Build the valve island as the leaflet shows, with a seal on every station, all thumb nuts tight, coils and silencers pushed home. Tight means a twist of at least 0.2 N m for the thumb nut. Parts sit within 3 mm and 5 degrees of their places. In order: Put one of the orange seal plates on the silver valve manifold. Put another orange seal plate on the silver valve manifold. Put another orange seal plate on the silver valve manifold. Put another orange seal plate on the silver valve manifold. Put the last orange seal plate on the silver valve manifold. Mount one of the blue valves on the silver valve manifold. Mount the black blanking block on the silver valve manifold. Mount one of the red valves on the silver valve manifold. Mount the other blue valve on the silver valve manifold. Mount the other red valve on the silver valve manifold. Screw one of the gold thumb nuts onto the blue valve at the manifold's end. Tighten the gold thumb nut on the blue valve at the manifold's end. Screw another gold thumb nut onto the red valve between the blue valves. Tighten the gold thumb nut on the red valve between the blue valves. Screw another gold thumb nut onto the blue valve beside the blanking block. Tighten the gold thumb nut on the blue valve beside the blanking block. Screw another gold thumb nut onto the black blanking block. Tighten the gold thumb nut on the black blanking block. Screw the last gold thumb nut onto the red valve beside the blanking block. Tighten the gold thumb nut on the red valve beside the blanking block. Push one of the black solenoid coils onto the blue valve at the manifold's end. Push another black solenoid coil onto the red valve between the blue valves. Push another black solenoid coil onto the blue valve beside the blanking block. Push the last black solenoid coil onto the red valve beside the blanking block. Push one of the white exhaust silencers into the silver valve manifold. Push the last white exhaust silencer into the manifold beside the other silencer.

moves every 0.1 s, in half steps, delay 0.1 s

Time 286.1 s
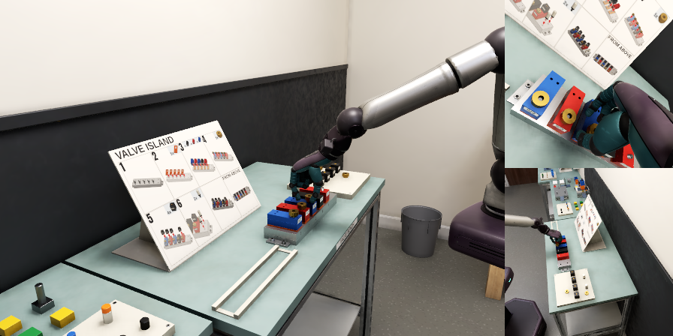C517 R535595494500600500414499550013t517527624i516568625m506544574r490540566l479539559e639502466

R545500550
R519502557t499499500i499491499
R486500538i499487498
R451498510i499495499
R436498485i500499500
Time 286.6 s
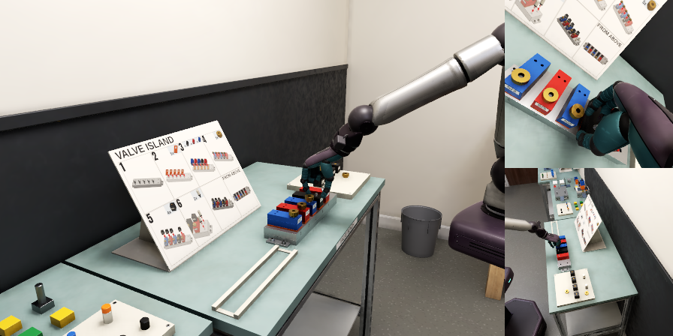C517 R539595502499600500414500550014t515526624i515567625m506544574r490540566l479539559e639501470

R440498461
R461498449i500501500
R488498447t507506500
R518498461t508512499
R553500490t503506500
